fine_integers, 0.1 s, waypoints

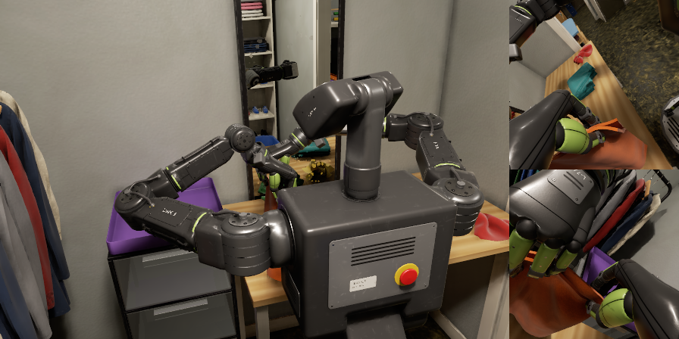R 474 63 1076, 1 26 -96, 4 96 26, 2, tips 16 42 122, 21 59 125, 4 59 124, -13 55 122, -28 56 109. L 345 60 1074, 0 0 -100, -7 100 0, 1, tips 17 -38 126, 22 -56 127, 7 -52 126, -13 -47 122, -28 -49 110. Base. Camera -564 313 1580, 90 -18 -40, -22 -97 -6
47364,6294,107621,593,31121,4164,241,1584,4156,12208,2143,5919,12480,373,5875,12440,-1264,5468,12155,-2751,5615,10943,34477,5986,107362,1118,-31378,-21,138,1670,-3763,12567,2175,-5557,12712,704,-5244,12648,-1258,-4729,12161,-2785,-4935,10971,0,0,0

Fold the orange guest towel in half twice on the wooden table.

47379,6277,107623,520,31122,4225,0,1710,5112,11814,2076,5105,12182,392,5568,12308,-1264,5458,12156,-2752,5609,10944,34483,6119,107384,1177,-31355,-55,0,2011,-7705,10569,1927,-3060,11580,531,-4053,12024,-1252,-4759,12144,-2772,-4916,10964,-32,-11,-2
